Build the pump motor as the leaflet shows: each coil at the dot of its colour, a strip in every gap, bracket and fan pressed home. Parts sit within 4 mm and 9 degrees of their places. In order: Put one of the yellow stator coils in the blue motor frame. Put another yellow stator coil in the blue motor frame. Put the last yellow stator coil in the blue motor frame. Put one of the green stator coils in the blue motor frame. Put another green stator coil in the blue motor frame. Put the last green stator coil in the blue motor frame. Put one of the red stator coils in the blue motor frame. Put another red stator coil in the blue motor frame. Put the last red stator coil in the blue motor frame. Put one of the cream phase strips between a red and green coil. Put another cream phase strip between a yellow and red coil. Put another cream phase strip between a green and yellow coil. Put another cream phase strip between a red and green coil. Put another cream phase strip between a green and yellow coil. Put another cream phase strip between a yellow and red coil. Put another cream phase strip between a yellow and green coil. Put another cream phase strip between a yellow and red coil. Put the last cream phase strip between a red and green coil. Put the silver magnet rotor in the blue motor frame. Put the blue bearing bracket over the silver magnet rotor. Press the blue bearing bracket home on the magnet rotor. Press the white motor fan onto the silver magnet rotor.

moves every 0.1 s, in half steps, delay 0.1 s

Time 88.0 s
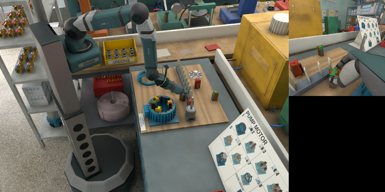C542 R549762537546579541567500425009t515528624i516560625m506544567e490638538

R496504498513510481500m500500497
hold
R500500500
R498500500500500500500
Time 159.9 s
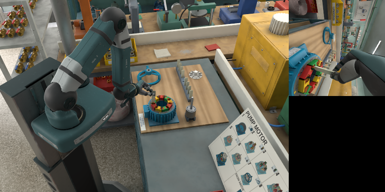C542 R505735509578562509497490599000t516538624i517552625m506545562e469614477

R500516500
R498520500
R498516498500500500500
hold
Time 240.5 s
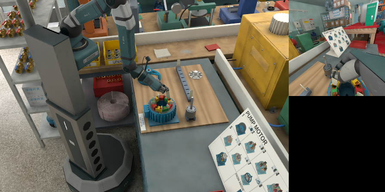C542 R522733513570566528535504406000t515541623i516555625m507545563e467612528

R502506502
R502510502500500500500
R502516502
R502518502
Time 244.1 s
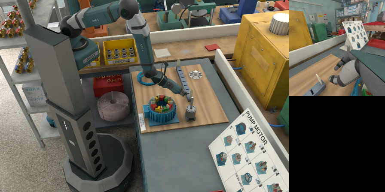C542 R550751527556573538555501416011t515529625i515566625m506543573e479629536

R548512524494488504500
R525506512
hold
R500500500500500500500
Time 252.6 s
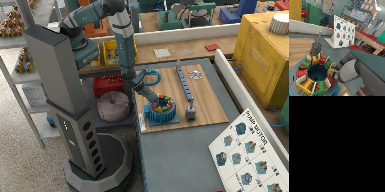C542 R508751501527595514562494422000t516540623i516554626m506545562e465616519

Rt501496500i500503500
Rt500495500i499504499
hold
Rt499495501i499503500
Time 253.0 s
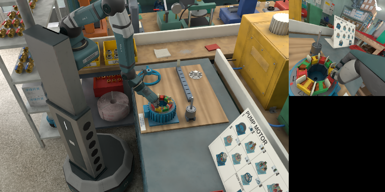C542 R508751501527595514562494422000t516539623i516556625m506545562e465616519

Rt500494502
R500500502
R500482504500498500500t499493502i500501501
R503462512498494500500
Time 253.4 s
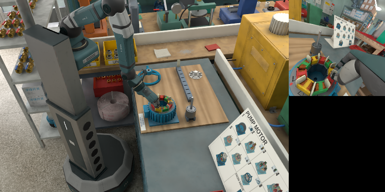C542 R508751501527595514562494422000t517538623i516559625m506545562e465616519

R515456539492480503500t499499500i500501500m500500502
R527466568484466505500t499496500i499505499m500499507
R540484597479452508500m500499505
R547500617475442508500m500499507
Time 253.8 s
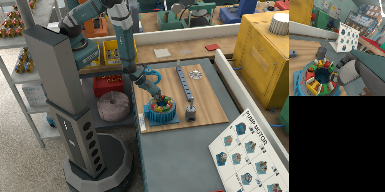C542 R510744506525596513570492429005t515532624i516560626m506545563e463609526

R548508627472438506500m500501504
R548510631472438504500
R548512631472440502500m500500502
R546512631472440500500m500500502
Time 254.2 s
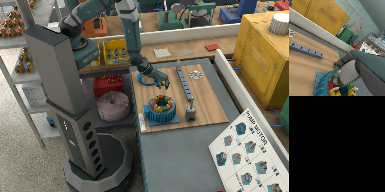C542 R520744533516599500595485472011t515529624i515565625m506545571e469610541

R545512633472440500500
R543514633472442498500m500500502
R543514633471442494500
R543514633471444494500m500499501
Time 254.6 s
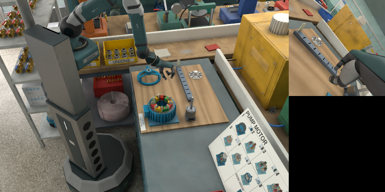C542 R530747558518597486597484518011t515529624i515565625m507544573e474614557

R540512631471446492500
R538512629471448490500
R538514629473448490500
R538516627473450488500
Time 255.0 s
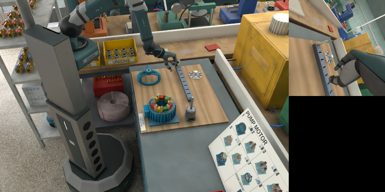C542 R539749584531592475580488558011t515529624i515565625m507544574e475619572

R536514622475454488500
R533512612477458488500
R525510588481468489500
R517506561487478493500
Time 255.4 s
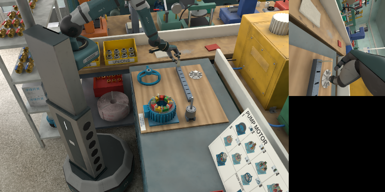C542 R547752606546584472558496581011t515529624i515565625m507544574e475627585

R507504534
R501500514500496498500
hold
hold
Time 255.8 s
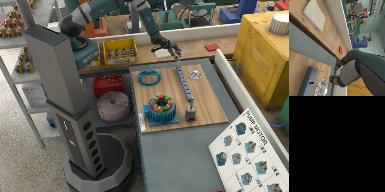C542 R551753617553580472546500589011t515529624i515565625m507544574e475630589

R498516500
R498530500
R500532500
R500526500
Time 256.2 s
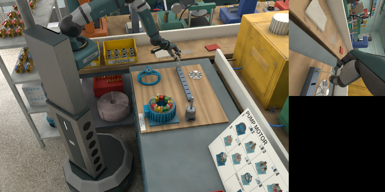C542 R550756617554580472546500589011t515529624i515565625m507544574e476633589

hold
R498504500
hold
Rt500505500i500496500
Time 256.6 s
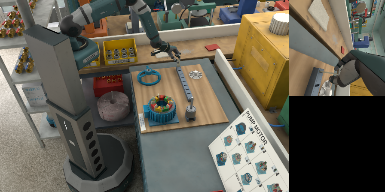C542 R550759617554580472546500589011t515529624i515565625m507544574e477636590

hold
hold
Rt500504500i500496500
Rt500504500i500496500
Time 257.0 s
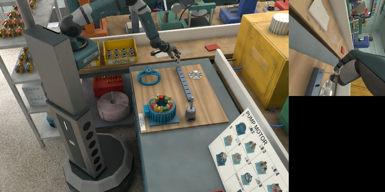C542 R550759617554580472546500589005t515533624i515562625m507543574e477636590

Rt500504500i500496500
Rt500504500i500496500
Rt500504500i500496500
Rt500501500i500499500
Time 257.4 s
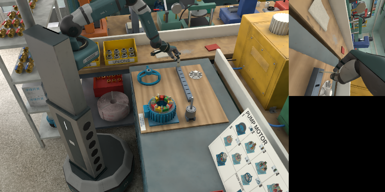C542 R550759617554580472546500589000t515537624i516558625m507543574e477636590

Rt501504498i501496498m500500499
Rt501508497i501492497m500500497
Rt502510496i502491496
Rm500500497
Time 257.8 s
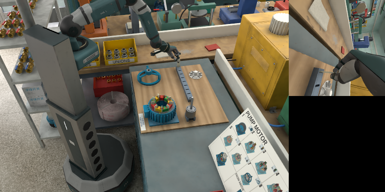C542 R550759617554580472546500589000t515538624i516555625m507544572e477636590

Ri501492497m500500497
Rt502510497m500500497
Ri501493498m500500497
Rm500500497
R502486500
R502462500m500500497
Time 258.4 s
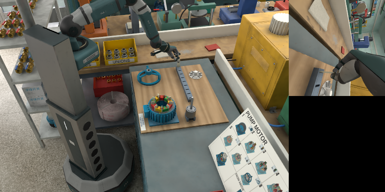C542 R550759617554580472546500589000t515538624i517555625m507544567e477636590

R500438500
R500426498
R500424498i501492497m500501498
R502426498
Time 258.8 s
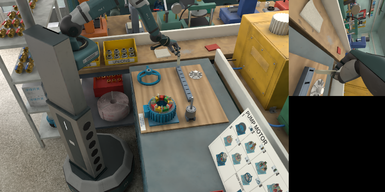C542 R550746617554580472546500589000t516540623i517555625m507544565e474626588

R497430484502504502500
R489434463504510504500
R479444437508518505500
R473460414513526507500
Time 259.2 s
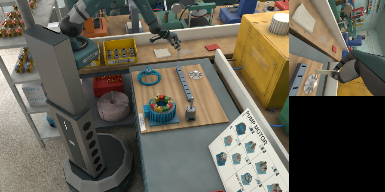C542 R548731612551581472551498586000t516540623i516555625m507545563e468613584

R468476396515532507500
R465486384517536509500
R462492377517538509500
R460496371517540507500t500507498
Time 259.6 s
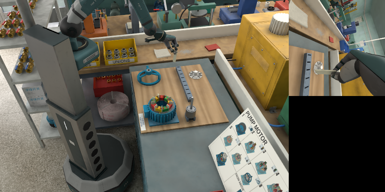C542 R540726591540587471570492571000t516540623i516555625m507545563e464604574

R457500367519544507500
R459500367518546505500
R459500365518546505500
R457500365518548505500
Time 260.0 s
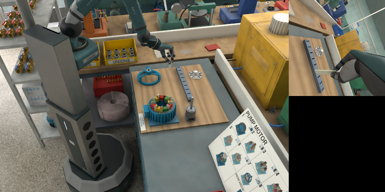C542 R531726564527592473589487544000t516540624i516555625m507545563e461598562

R457498363518550503500
R457500363518550501500
R455500361518552499500
R453500361518552499500
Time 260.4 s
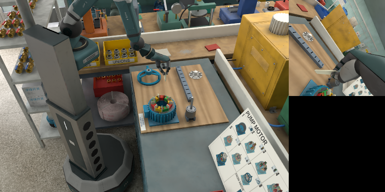C542 R521726537516596479599485507000t516540624i516555625m507545563e458596549

R453500361518554497500
R453502361518554497500
R453504365516552497500
R454508371514548495500
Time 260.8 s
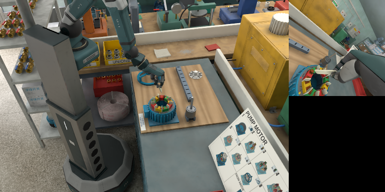C542 R512726510512598488593484467000t516540624i516555625m507545563e453595535

R454514381513544493500
R460524395511540493500
R470538420508530495500
R480552451504516498500
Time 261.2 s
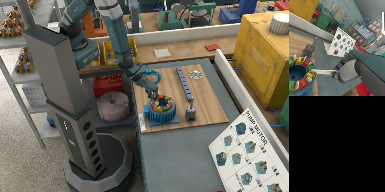C542 R503730488514599494577485438000t516540624i516555625m507545563e450598523

R493552483
R502538504500498500500
R512518521500494500500
R521498534498490500500
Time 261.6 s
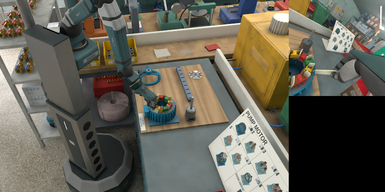C542 R503740485514599495575486436000t516540624i516555625m507545563e454606516

R525488540498488500500
R525490540500490500500
R518486531502492500500
R509472513
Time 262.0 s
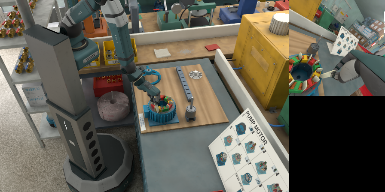C542 R507738493514599495580486442000t515540624i516555625m507545563e457605521

R502462504
R500460502
R507468515500496500500
R517482539500490500500
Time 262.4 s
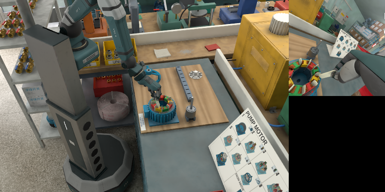C542 R508730494514599496581486443000t515540624i516555625m507545563e453599524

R527494562500484500500
R534500580500480500500
R535502582502480500500
R532502574502482500500
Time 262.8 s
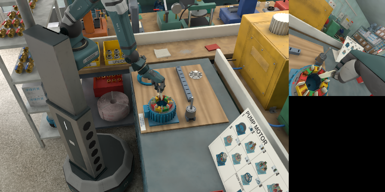C542 R514729508515599497587486453000t515540624i516555625m507545563e454597530

R524508554500486500500
R512518531
R505520514
R502510506502500498500
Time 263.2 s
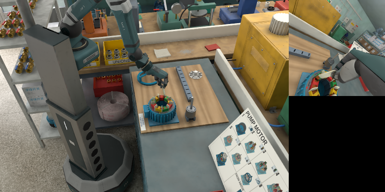C542 R518731517515599498591486460000t515540624i516555625m507545563e458599535

hold
hold
hold
R500502494504504502500
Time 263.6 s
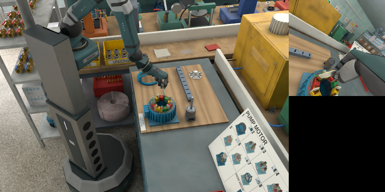C542 R518732518515599499590485460000t515540624i516555625m507545563e459600535

R499504486510510505500
R497504484512514505500
R497502484512514505500
R497502484512514505500
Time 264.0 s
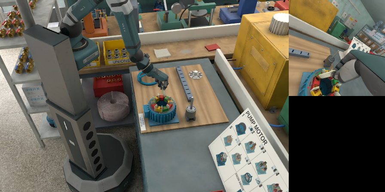C542 R518733515513599504587491452000t515540624i516555625m507545563e459600534

R497502486510512503500
R497504492506508502500
R500506498
R500506502
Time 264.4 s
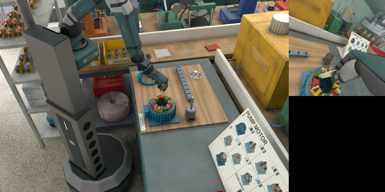C542 R517734513511599510584496445000t515540624i516555625m507545563e458600533

R500510504500498500500
R502516506
R502518506500498500500
R502512504
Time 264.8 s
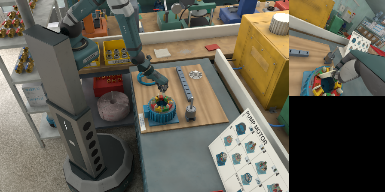C542 R517736514511599510584496446000t515540624i516555625m507545563e460602532

hold
hold
hold
R502516506500498500500
R505532512500496500500
